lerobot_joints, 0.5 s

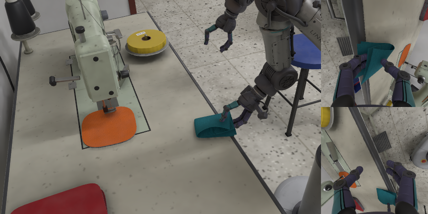R joints 117 18 66 91 -83 -58 -131, 416 -22 112, 39 16 -91, -84 -35 -42, 39, tips 0 -25 96, 8 25 97, -8 25 97. L joints 134 0 22 140 -121 -60 -7, 298 189 27, 55 43 -71, 56 44 70, 20, tips 0 16 96, 8 -15 97, -8 -15 97. Torso joints 212. Camera 109 777 594, 42 -64 -64, -87 -48 -10
{"right_j1.pos": 117.0, "right_j2.pos": 17.9, "right_j3.pos": 65.8, "right_j4.pos": 91.0, "right_j5.pos": -82.9, "right_j6.pos": -58.2, "right_j7.pos": -131.0, "right_grip.pos": 47, "right_thumb_x.pos": 0.0, "right_thumb_y.pos": -25.4, "right_thumb_z.pos": 95.7, "right_index_x.pos": 7.6, "right_index_y.pos": 25.3, "right_index_z.pos": 96.9, "right_middle_x.pos": -7.6, "right_middle_y.pos": 24.9, "right_middle_z.pos": 96.9, "left_j1.pos": 134.3, "left_j2.pos": -0.3, "left_j3.pos": 21.9, "left_j4.pos": 140.3, "left_j5.pos": -121.3, "left_j6.pos": -59.6, "left_j7.pos": -6.7, "left_grip.pos": 24, "left_thumb_x.pos": 0.0, "left_thumb_y.pos": 16.1, "left_thumb_z.pos": 96.0, "left_index_x.pos": 7.6, "left_index_y.pos": -15.3, "left_index_z.pos": 96.7, "left_middle_x.pos": -7.6, "left_middle_y.pos": -15.3, "left_middle_z.pos": 96.5, "t1.pos": 212.1}

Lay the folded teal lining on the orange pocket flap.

{"right_j1.pos": 116.9, "right_j2.pos": 17.9, "right_j3.pos": 65.8, "right_j4.pos": 91.0, "right_j5.pos": -83.1, "right_j6.pos": -58.1, "right_j7.pos": -130.9, "right_grip.pos": 48, "right_thumb_x.pos": 0.0, "right_thumb_y.pos": -25.7, "right_thumb_z.pos": 95.7, "right_index_x.pos": 7.6, "right_index_y.pos": 25.6, "right_index_z.pos": 97.0, "right_middle_x.pos": -7.6, "right_middle_y.pos": 25.1, "right_middle_z.pos": 96.9, "left_j1.pos": 136.6, "left_j2.pos": 0.1, "left_j3.pos": 27.3, "left_j4.pos": 140.9, "left_j5.pos": -111.2, "left_j6.pos": -57.7, "left_j7.pos": -9.0, "left_grip.pos": 50, "left_thumb_x.pos": 0.0, "left_thumb_y.pos": 26.1, "left_thumb_z.pos": 96.1, "left_index_x.pos": 7.6, "left_index_y.pos": -26.1, "left_index_z.pos": 96.7, "left_middle_x.pos": -7.6, "left_middle_y.pos": -25.3, "left_middle_z.pos": 96.6, "t1.pos": 212.8}
